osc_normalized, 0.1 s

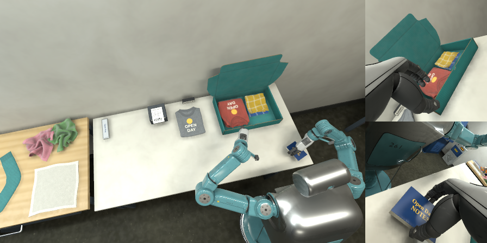R 421 -119 52, 0 -1 -100, -33 94 0, 69, tips 15 5 124, 21 88 125, 4 89 125. L 530 229 203, 23 -11 -97, -87 42 -26, 44, tips 15 -18 125, 21 -77 125, 4 -76 126. Base. Camera 168 589 1344, 43 -4 -90, -20 -98 -5

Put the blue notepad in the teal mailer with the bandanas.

[0.006, 0.003, 0.025, 0.000, 0.000, -0.014, -0.12, 0.000, 0.000, 0.000, 0.000, 0.000, 0.000, 0.000, 0.000, 0.000, 0.000, 0.000, 0.000, 0.000, 0.000, 0.000, 0.09, 0.000, 0.000, 0.000, 0.000, 0.000, 0.000, 0.000, 0.000, 0.000, 0.000, 0.000, 0.000]
